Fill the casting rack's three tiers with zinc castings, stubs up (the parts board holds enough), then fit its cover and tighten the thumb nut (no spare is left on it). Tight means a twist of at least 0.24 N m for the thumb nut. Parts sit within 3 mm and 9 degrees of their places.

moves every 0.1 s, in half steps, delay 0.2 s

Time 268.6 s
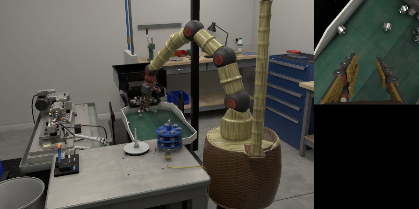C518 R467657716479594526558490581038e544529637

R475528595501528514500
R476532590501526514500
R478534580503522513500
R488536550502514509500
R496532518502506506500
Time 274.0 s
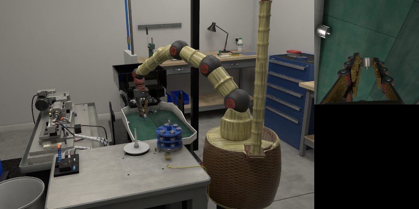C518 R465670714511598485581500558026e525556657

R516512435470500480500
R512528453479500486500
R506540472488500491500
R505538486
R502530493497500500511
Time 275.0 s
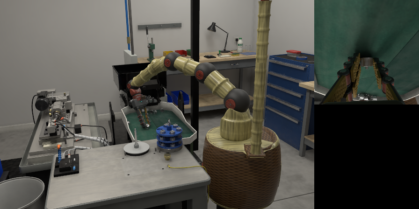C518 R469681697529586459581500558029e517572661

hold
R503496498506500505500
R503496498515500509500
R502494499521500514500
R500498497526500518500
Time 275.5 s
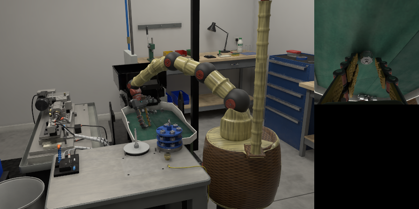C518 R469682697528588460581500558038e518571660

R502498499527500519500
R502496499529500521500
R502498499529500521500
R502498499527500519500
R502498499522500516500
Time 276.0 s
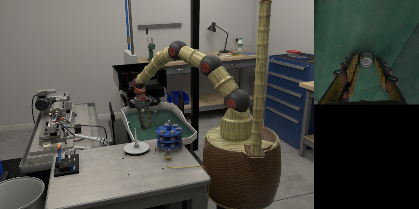C518 R469682697513598482581500558038e524554652

R502496499517500512500
R502496499509500505500
hold
hold
hold
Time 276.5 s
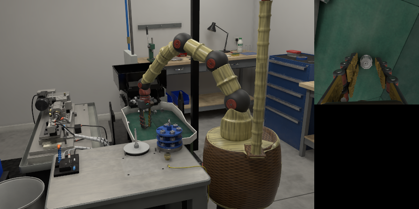C518 R469682697500600500581500558038e530545645

R500496497500500500462
hold
R502496499
hold
hold
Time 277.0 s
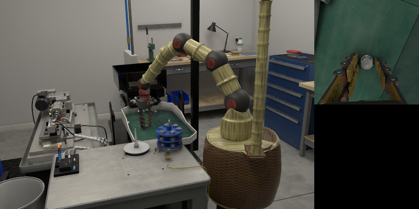C518 R469682697500600500581500558038e529545645

hold
hold
hold
hold
hold
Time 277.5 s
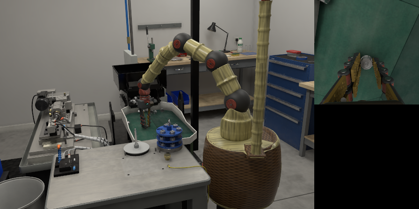C518 R469682697500600500581500558026e529545645

hold
hold
R502480499
R502460493
R508440474500502500500
R515432448500504500500
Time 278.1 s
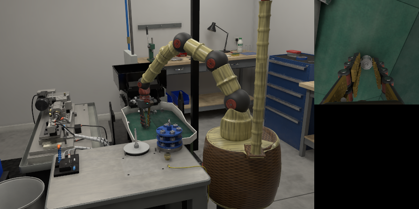C518 R468680697500600500581500558026e530544645

R518438425500506500500
R520450411499508498500
R521460406499510498500
R522462405499510498500
R524464403497508500500
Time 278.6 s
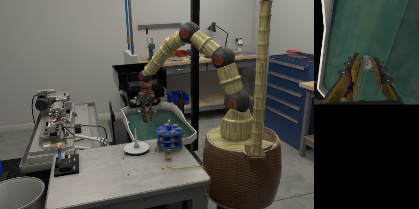C518 R473665680499600501584500554026e538531632

R524464403497508500500
R523462402499508498500
R523462402499508498500
R523464402497510500500
R524464403497510500500
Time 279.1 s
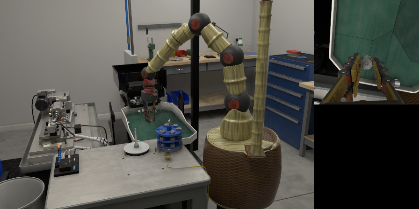C518 R479656654500600501588500547026e548520616

R524464403497508500500
R522464404497508500500
R522464404497508500500
R522462404499508498500
R524462403499508498500
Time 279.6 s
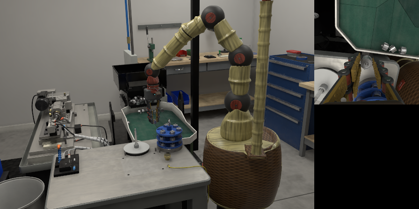C518 R485647628499600501592500539026e561512602

R522464405497508500500
R522470410496510498500
R521480419496508498500
R513502447497504500500
R506520478497502500500
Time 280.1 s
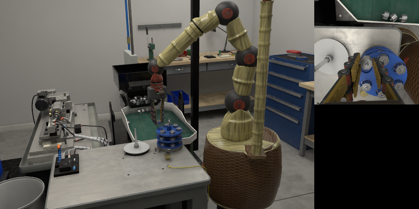C518 R491638602500600501595500532026e575508593

R502516496
R501504502
hold
R503496500
hold
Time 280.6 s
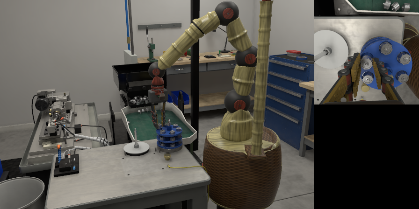C518 R492641597500600500595500531026e575508592

hold
R501498504
hold
hold
hold
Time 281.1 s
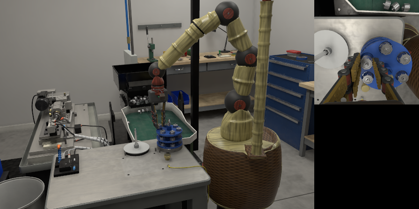C518 R492641597500600500595500531026e575508592

R504506505
R505516506
R504520505
R502516503500500500510
R504508502501500502509
R501502502
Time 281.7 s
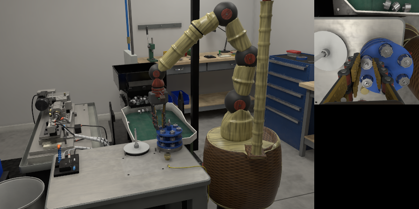C518 R492644598500600500595500531026e573509592

hold
hold
hold
hold
hold
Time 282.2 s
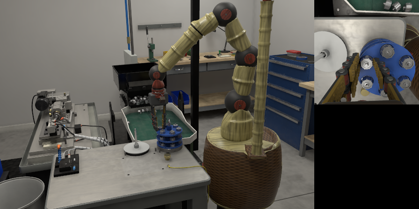C518 R492645598500600500595500531034e572509592

R502486503
R496468501
R472450494
R447440483
R429440479
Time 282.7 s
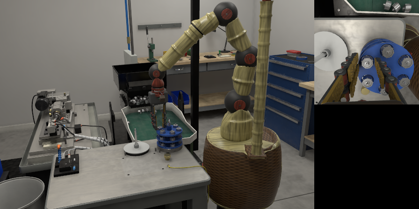C518 R492642598500600500595500531035e574508592

R420448478499500498507
R417460478
R420478478
R434512483
R452546487
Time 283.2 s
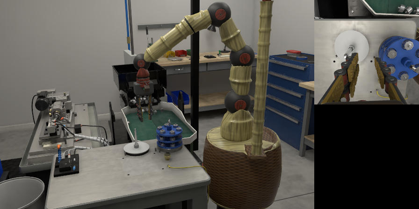C518 R472629592500600500595499531035e564509591

R475568494
R494576499
R504578502
R504576502
R504562502
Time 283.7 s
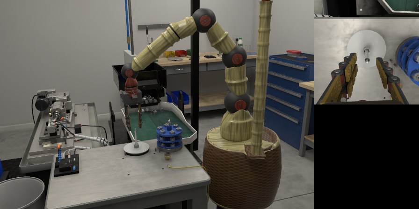C518 R461641588501600500595499531042e549515590

R504542502
R504518502
hold
hold
hold
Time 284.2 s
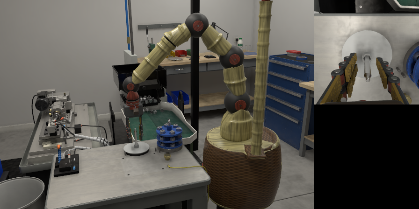C518 R461656588500600500595500531042e542520590

R501508502
R501518502
R502530503
R504534502
R504530502
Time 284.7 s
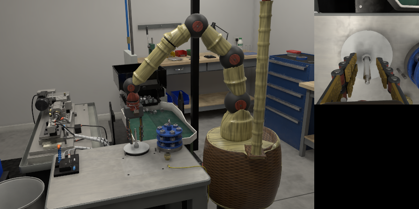C518 R461658588500600500595500531042e540520590

R503522500
R503510500
hold
hold
R503500500500500500460
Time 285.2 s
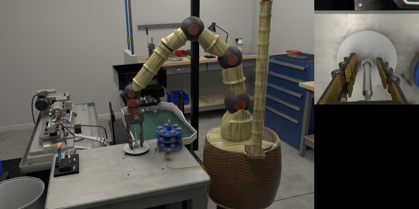C518 R461666589500600500595500531042e537523590

R504500502500500500460
R504500502500500500460
hold
hold
R501500502500500500490
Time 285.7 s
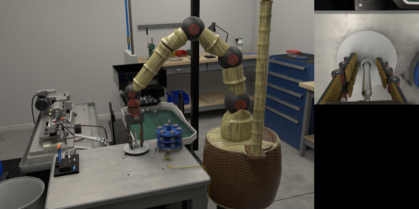C518 R461666588500600500595500530039e537523590

R501498502500500500471
hold
hold
hold
hold
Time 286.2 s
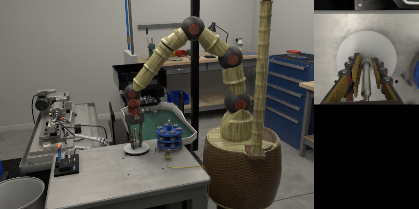C518 R461666589500600500595500530024e537523590

hold
R501482502
R501464502
R501438502
R504420502
R501410502
R501412502
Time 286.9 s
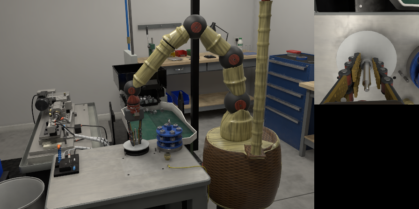C518 R461659589500600500595500531024e541520590

R500414500
R504416502
R515418503499498498500
R532426506499496498500
R555448508500494500500
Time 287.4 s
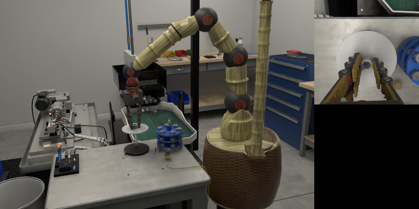C518 R461636588499600500595501531024e553513590

R573472512500492500500
R582488515500492500500
R584496514500490497500
R583502512500490497500
R583504512502490499500
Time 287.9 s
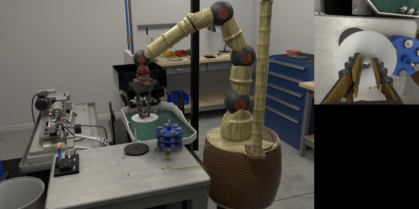C518 R477625591499600500593501536024e571508591

R584502514500490500500
R581500513499492498500
R566500510500494497500
R543500507500494497500
R521500504
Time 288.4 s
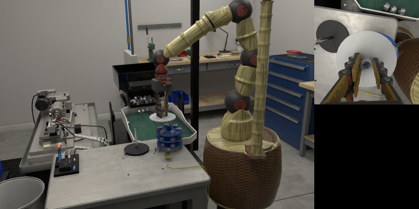C518 R499626594499600500590501544024e591506591

hold
hold
hold
hold
hold
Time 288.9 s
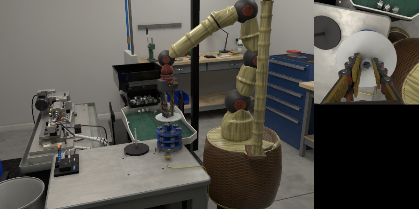C518 R504627595500600500588500547024e595506590

R504496502
hold
hold
hold
R502504503500502500500
R502514503500504500500
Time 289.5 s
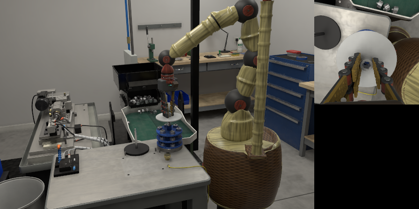C518 R505626595500600500588500547024e596506590

R503522500
R503524500
R501528502
R501530502
R504526502
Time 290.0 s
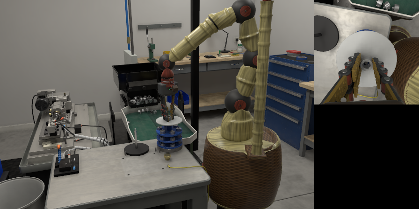C518 R505632595500600500589500545024e593506591

R504518502500500503518
R502508503
hold
hold
hold
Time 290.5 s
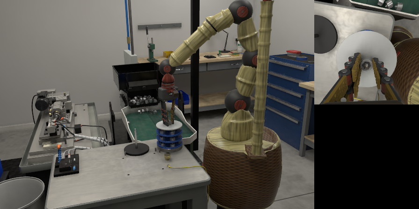C518 R505638595499600500589501545025e590507591

hold
R503502500
hold
hold
hold
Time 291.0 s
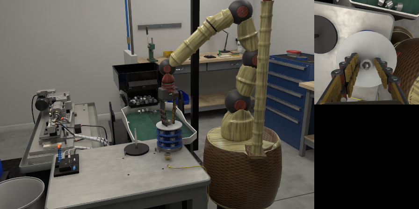C518 R505638595499600500589501545041e590507591

R503484500
R503464498500498500500
R500442487500488500500
R500438474500476500500
R498458464500468500500
R494482459499464498508
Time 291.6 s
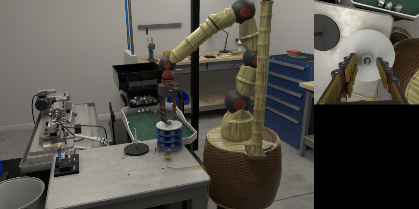C518 R504631594499600500587501548042e594506591

R494502456499464498500
R494512456499464498500
R497514457500462500500
R497514460498462501500
R497516460498462501500
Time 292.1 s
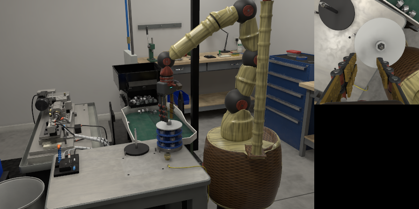C518 R503627582500600501567500574046e593506591

R495520458497464500500
R495526458497464500500
R497534460498462501500
R498548458498464501500
R498564461498468501500
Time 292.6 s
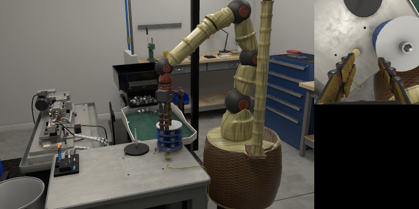C518 R501633570500600501537499593050e587507589

R498578474498476501500
R501580484498484501500
R502566493
R503544500498498501500e459510489
R502520503e475504494
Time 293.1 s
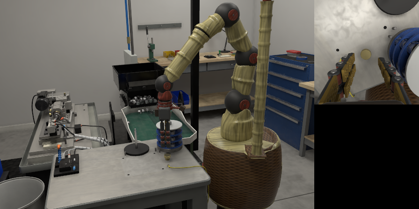C518 R500652561500600501511499599050e572510584

R502504503e489502499
Re494504499
hold
R503500500
R501506502
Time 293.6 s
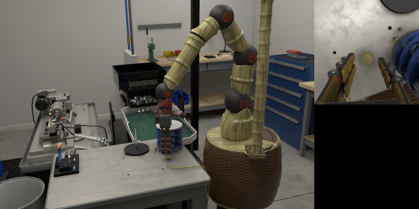C518 R500658561500600500511500599050e567512583

R502516503
R502526503
R502532503
R504528502
R504520502
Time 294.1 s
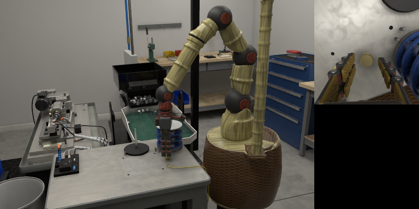C518 R500662561500600500511500599050e564513582

hold
R501498502
hold
R501498502500500500460
R501498502500500500460
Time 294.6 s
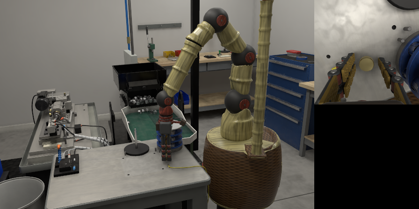C518 R500667561500600500511500599050e561515581

R501498502500500500460
hold
hold
R503496500500500500460
R503496500500500500460
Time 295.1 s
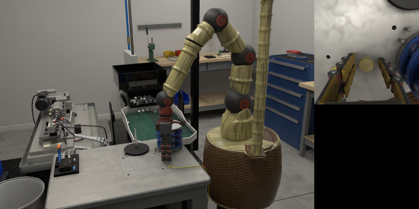C518 R500668561500600500511500599049e561515581

R501496502500500500466
hold
hold
hold
hold
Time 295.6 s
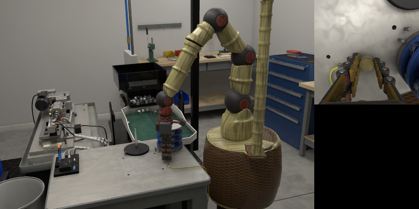C518 R500668561500600501511499599030e561515580

R502480503
R502458503
R504426505498496501500
R505406509500492500500
R505398516500482500500
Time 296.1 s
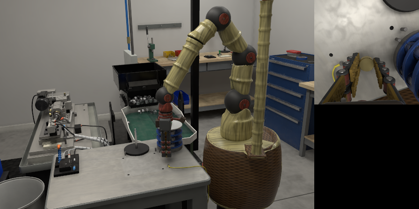C518 R500662561500600500510500599030e564513582

R504404525500472497500
R504422532500468497500
R504440535502466499500
R507454535502464499500
R506462534500462500500
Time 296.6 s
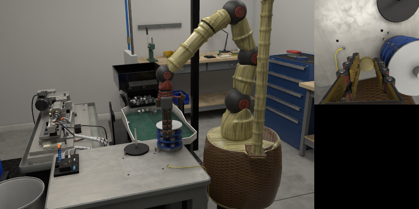C518 R501638567499600499488500599030e582507588

R506472534500462500500
R507476535502464499500
R507478535503464500500
R507480535501464502500
R506482534500464500500
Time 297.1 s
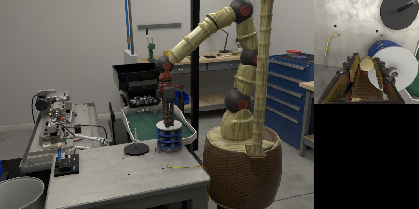C518 R502630576500600500455500589030e590506590

R506480534500464500500
R506480534502462499500
R508482534502462499500
R507482535501464502500
R507482535501464502500
